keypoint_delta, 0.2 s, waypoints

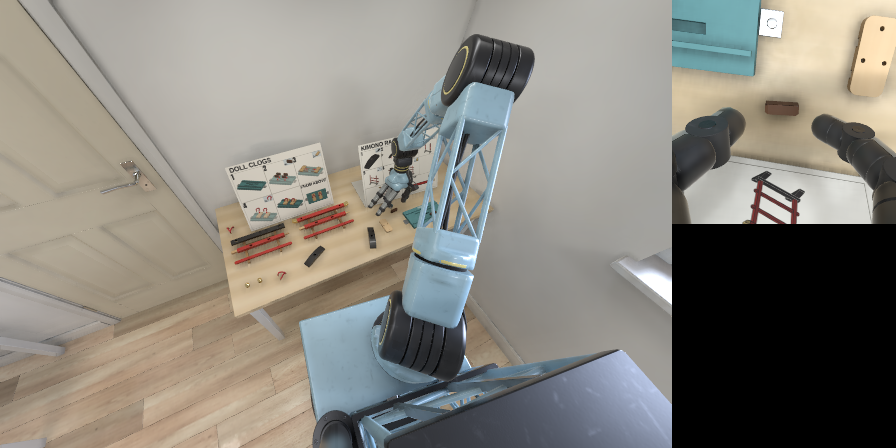R 285 831 729, 8 99 -14, -88 0 -47, 50, tips 0 -42 176, 30 125 157, 0 32 178, -30 125 157. Base. Camera 906, 0 81 59, 100 0 0

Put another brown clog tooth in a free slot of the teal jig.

R501512500487500493513500507t500506499i500499501m500489498r500499501 B500500500
